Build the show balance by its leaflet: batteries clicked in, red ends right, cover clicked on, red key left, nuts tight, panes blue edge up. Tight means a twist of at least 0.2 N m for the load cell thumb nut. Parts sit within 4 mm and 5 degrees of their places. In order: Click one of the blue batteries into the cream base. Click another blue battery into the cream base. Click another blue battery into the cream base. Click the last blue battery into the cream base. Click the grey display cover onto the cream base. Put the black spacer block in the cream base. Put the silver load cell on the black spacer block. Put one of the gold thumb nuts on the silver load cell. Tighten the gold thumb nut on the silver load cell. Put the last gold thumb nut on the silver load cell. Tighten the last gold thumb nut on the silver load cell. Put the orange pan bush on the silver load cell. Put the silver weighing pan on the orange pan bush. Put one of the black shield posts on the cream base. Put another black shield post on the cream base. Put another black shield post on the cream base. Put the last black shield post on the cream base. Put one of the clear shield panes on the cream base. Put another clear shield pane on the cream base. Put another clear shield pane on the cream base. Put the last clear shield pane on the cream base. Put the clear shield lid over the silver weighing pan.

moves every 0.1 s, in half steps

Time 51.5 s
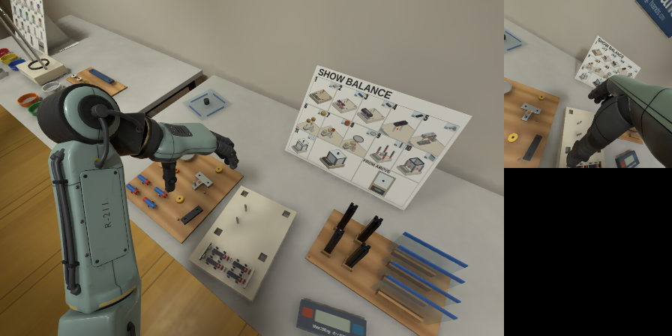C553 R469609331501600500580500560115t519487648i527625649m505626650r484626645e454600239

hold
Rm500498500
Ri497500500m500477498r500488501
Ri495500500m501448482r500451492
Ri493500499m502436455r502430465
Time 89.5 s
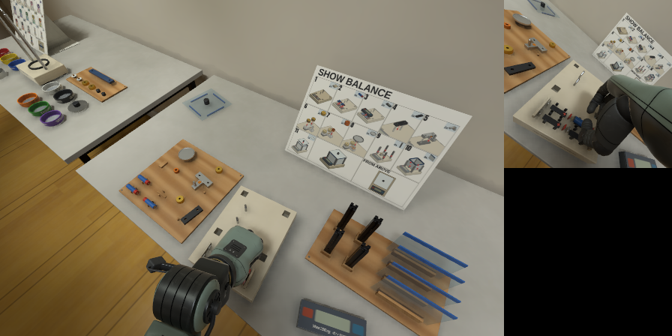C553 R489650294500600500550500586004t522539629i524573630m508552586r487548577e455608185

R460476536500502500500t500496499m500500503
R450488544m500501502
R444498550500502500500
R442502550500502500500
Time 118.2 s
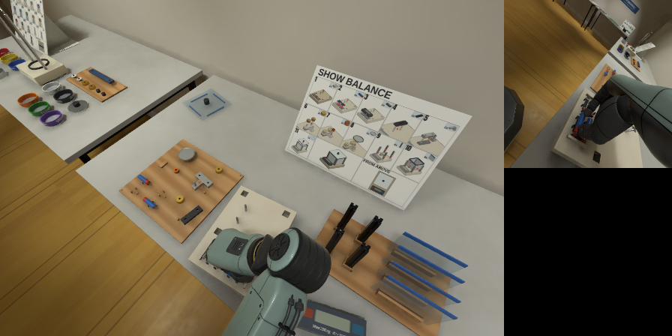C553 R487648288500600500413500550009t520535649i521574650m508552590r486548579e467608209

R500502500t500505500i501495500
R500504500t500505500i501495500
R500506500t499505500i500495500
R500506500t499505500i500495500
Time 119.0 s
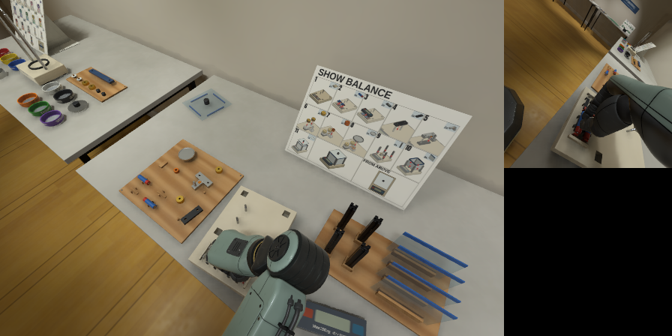C553 R487650288500600500413500550000t519547649i522564651m508552590r486548579e467608209

R500508500t501506498i502492498m500500498r500501498
R501510498t501508497i502490497m500499496r500500496
R501510498
R500510500m500500496r500500497
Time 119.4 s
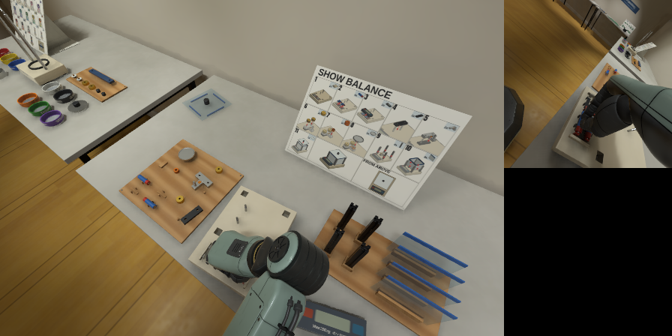C553 R487650288500600500413500550000t520548648i523562650m508551586r486548576e466608208

R500510500m500500496r500500497
R500510500i501493498m500500496r500500497
R500512500m500500496r500501497
R500514500m500500496r500501497
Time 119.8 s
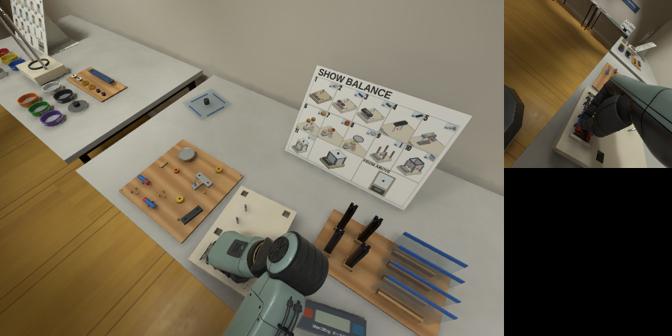C553 R487651288500600500413500550000t520548648i523562650m508551582r486548573e466608208

R502500501m500501497r500501497
R500500500i501492497m500501498r500501497
R499502502m500501498
Rt501506499i500496499m500501499r500501500
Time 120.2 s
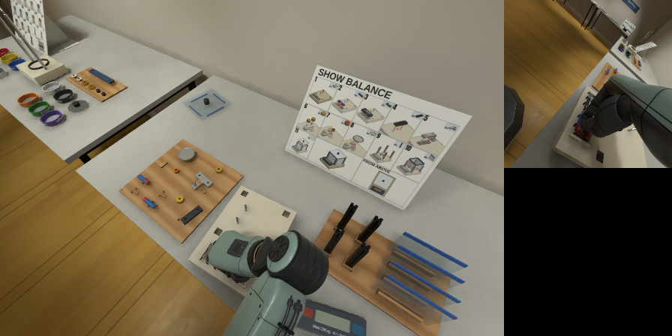C553 R487651288500600500413500550000t519547649i523560650m508553578r486550569e466608209

Rt501505499i500498499m500500503r500500503
Rt501505499m500500506r500499505
Ri500498500m500500506r500499505
Rt501504499i500499500m500500505r500499505
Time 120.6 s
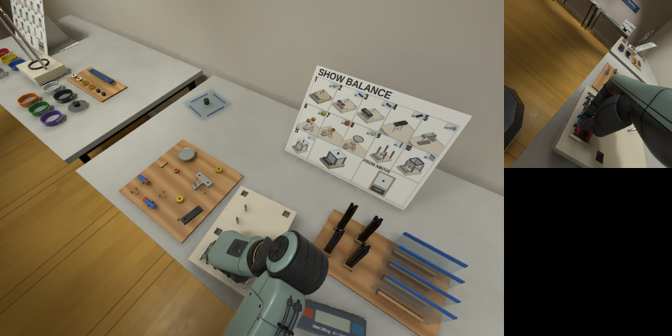C553 R487651288500600500413500550000t519547649i523561650m508553583r486549573e466608209

Rt501507498i501496498m500500504
R498496499t501510497i501491497m500500498r500500498e499494497
R498482499e499480497
R500464500m500500496e500466500
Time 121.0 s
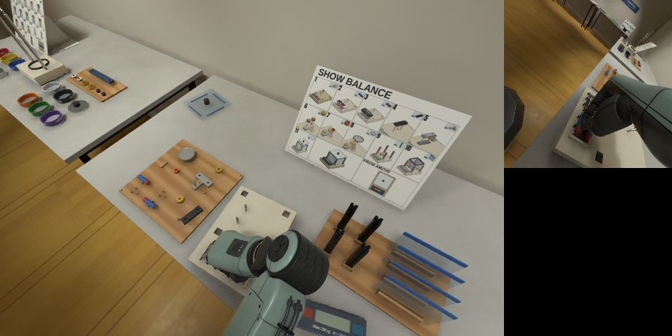C553 R487649288500600500413500550000t519549648i522563650m508553583r486549574e466606208

R500452500m500500496r500501497e502460501
R500452500r500501497e502460501
R500456500m500500496r500501497e500460500
R500460500m500500497r500501497e500460500
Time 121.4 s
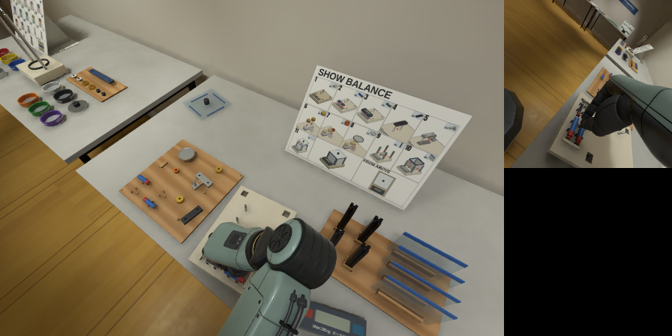C553 R487639288500600500413500550000t519549649i522562650m508553579r486550570e466597209

R500466500m500501497e500460500
R500478500r500501498e499464497
hold
hold
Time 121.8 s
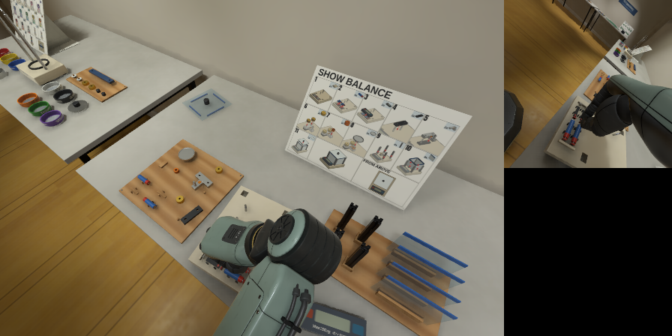C553 R487634288500600500413500550000t519549649i522562650m508554576r486551568e466590208

hold
hold
hold
R493500507t501506498i501494498m500500501r500500501
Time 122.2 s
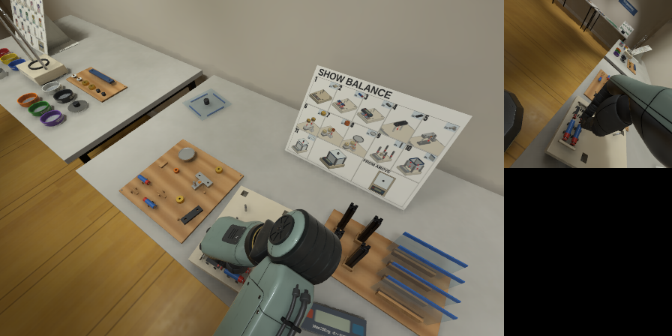C553 R487634288500600500413500550000t519549649i522562650m508554576r486552567e466590208

R485502516t501491500i499509501m500499505r500498505
R475504524500502500500t501475501i498526501m500500507r500499506
R467504533t501471501i497530500m500498510r500497509
R458506544502502501500t500475500i498524499m500499508r500498508
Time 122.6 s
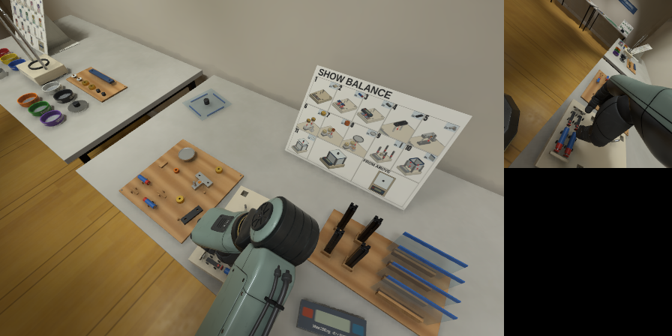C553 R482635293500600500414500550021t520528650i520584651m508553583r486550574e466590210

R450508549t500487499i499513498m499500506r500499506
R447508549502502501500
R448508552502504501500
R448508552i500501500m500500501
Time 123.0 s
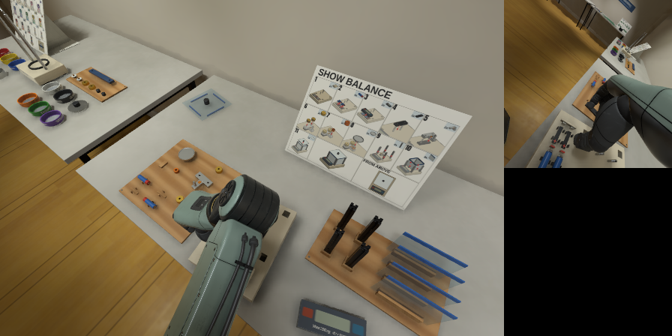C553 R469637306500600500415500552040t519516649i519597649m507553589r486549580e466589214

R448506552503502499500
R446506551503504499500
R446508551
R446508551502502501500
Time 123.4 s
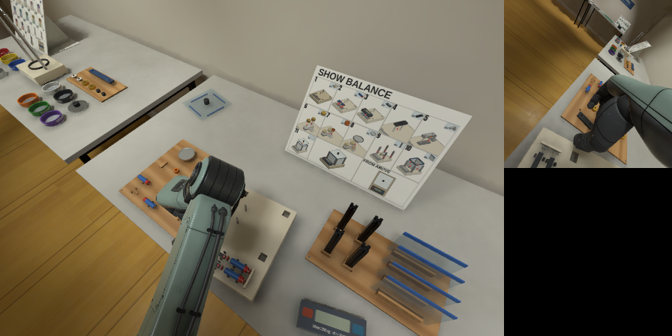C553 R457639317501600500416501554041t520515649i519597650m508553590r486549580e465588221

R448504552502502501500
R448506552502504501500
R449506553
R449506553502502501500
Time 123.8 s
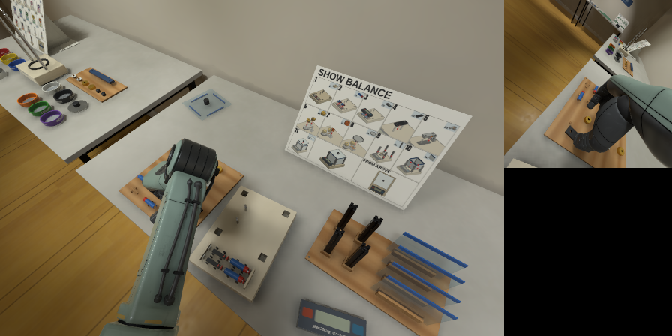C553 R445640329501600500417501555041t520515649i519597650m508553590r486549580e463586230

R448506552502502501500
R448506552502504501500
R448506552
R448508552
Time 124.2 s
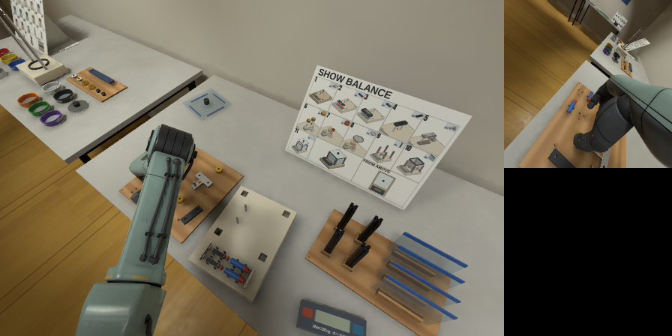C553 R434642341500600500418501557041t520515649i519597650m508553590r486549580e460582240

R449508553502502501500
R448506555502504501500
R448508555
R450512551503504499500
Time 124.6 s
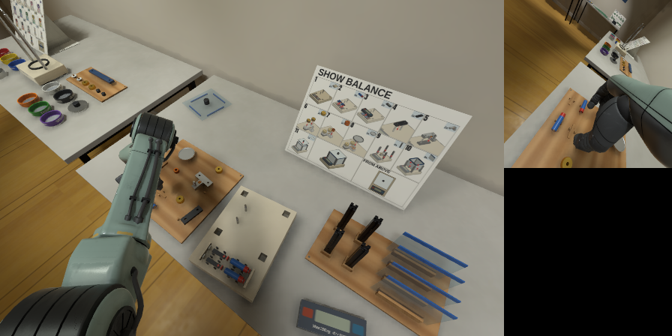C553 R422644352500600499419501559041t520515649i519597650m508553590r486549580e455575253

R454518546
R461524539
R468526532
R472526525
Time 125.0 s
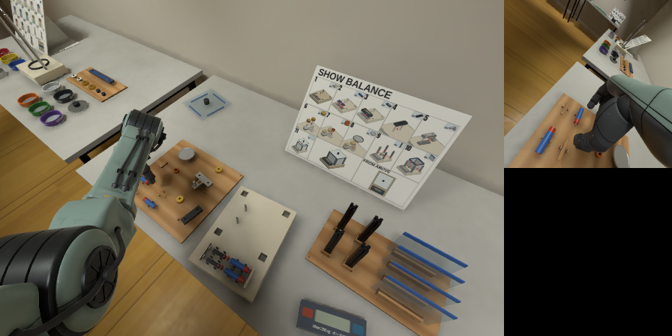C553 R413649360501600500420501559041t520515649i519597650m508553590r486549580e451565265

R481522519
R490516512
R491512511
R491512511502500501500
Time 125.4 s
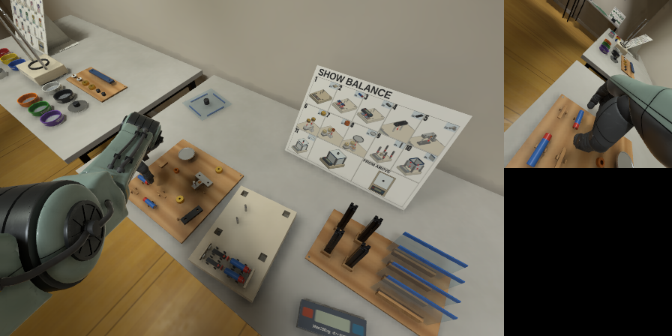C553 R410653363500600500420500559041t520515649i519597650m508553590r486549580e448557273

R492512509
R495508504
hold
hold
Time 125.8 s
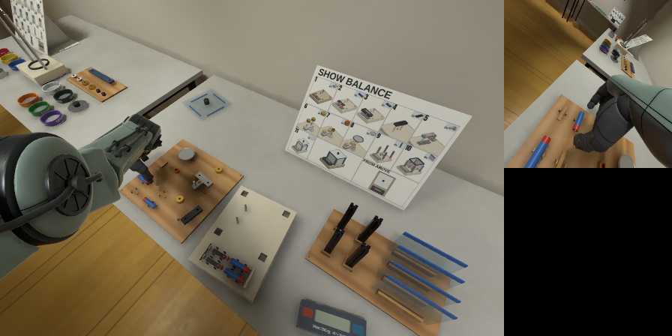C553 R409654364500600501420500560041t520515649i519597650m508553590r486549580e447548280

hold
hold
hold
Re501512491
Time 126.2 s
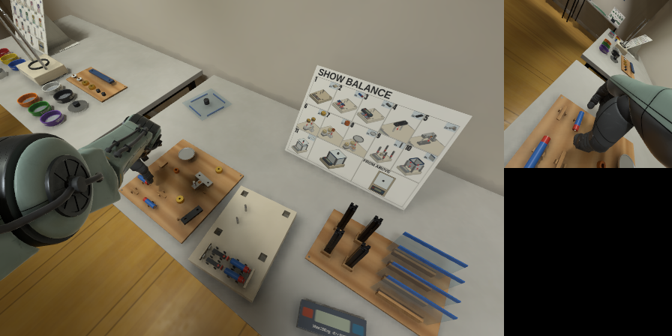C553 R409654364500600501420500559041t520515649i519597650m508553590r486549580e447548280

R500498500
Re503538476
Re505548470
Re503546473
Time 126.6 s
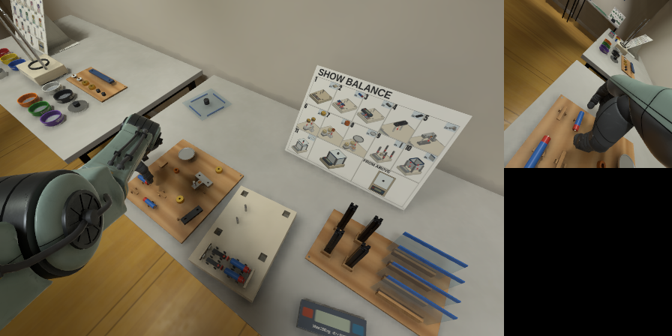C553 R409654364500600501420500559041t520515649i519597650m508553590r486549580e447556275

Re502542478
Re501544479
Re503542481
Re501540484
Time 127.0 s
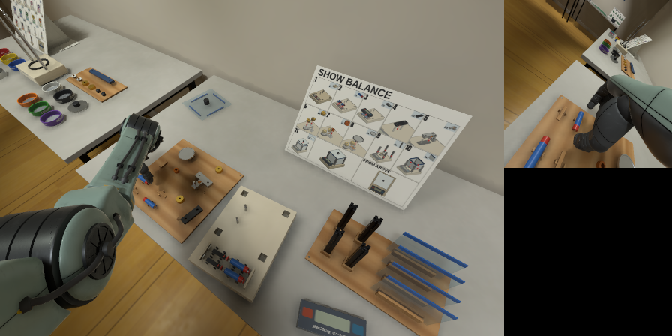C553 R409654364500600501420500559041t520515649i519597650m508553590r486549580e448566271

Re501538487
Re500534488
Re501530491
Re501528491
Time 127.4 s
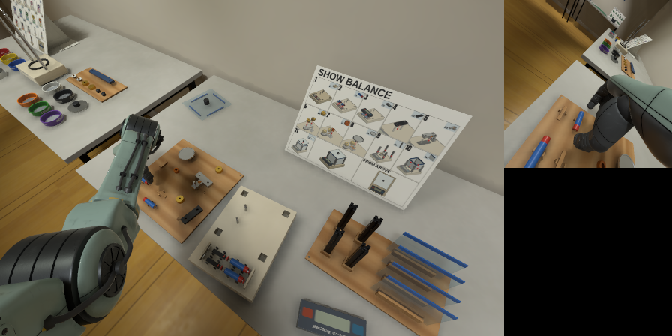C553 R409654364500600501420500559041t520515649i519597650m508553590r486549580e448574268

R500500500
Re500518496
hold
hold
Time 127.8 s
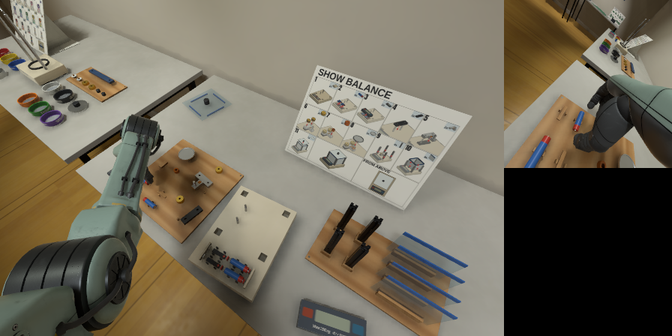C553 R409654364500600501420500559041t520515649i519597650m508553590r486549580e448578267

hold
hold
hold
R499502502
R497506501
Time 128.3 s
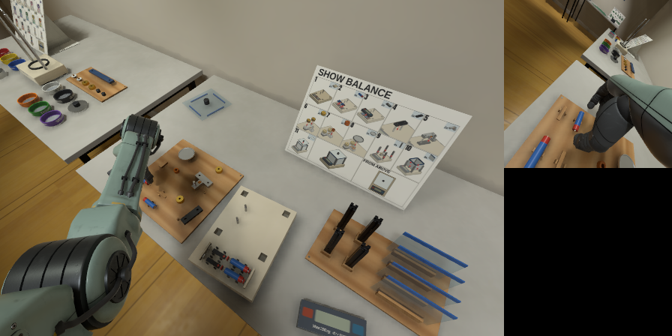C553 R409654364500600501420500559041t520515649i519597650m508553590r486549580e448577267

R496508502
R495512504
R492514505
R492516502
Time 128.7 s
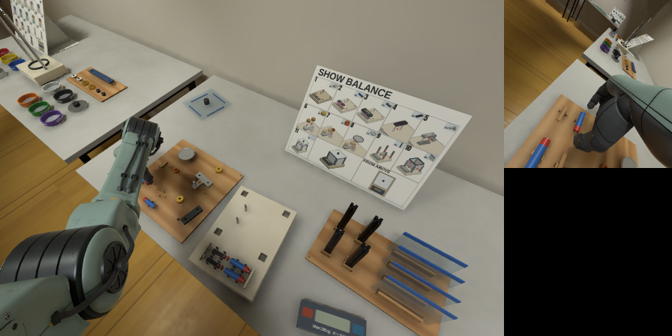C553 R408657365500600500420500559041t520515649i519597650m508553590r486549580e448575269

R496518502
R499518502
R500516500e497500505
R500514500e498500503
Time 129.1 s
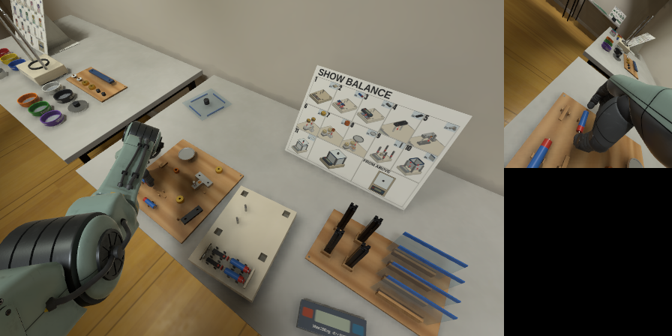C553 R407661365500600500420500559041t520515649i519597650m508553590r486549580e447573272

R500510500e497496505
R499506502e497492505
Re499496502
hold
